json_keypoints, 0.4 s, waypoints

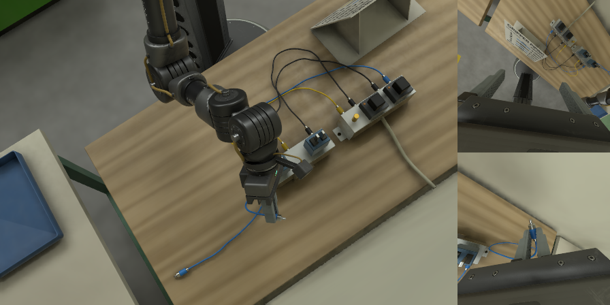R 503 -599 255, 44 -50 -75, 14 -79 60, 12. L 457 1 571, 0 0 -100, 0 -100 0, 110. Base. Camera 535 -691 1111, -19 18 -96, 87 48 -8
{"right": {"points": [450.7, -538.9, 345.2, 500.8, -586.1, 245.6, 505.3, -611.1, 264.8]}, "left": {"points": [457.5, 0.7, 690.9, 457.4, -64.2, 570.9, 457.4, 65.8, 570.9]}, "base": [0.0, 0.0, 0.000]}

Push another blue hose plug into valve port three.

{"right": {"points": [427.2, -578.0, 343.5, 474.2, -634.5, 248.1, 475.8, -650.3, 260.3]}, "left": {"points": [457.2, 0.5, 691.0, 457.2, -64.5, 570.9, 457.1, 65.5, 571.0]}}
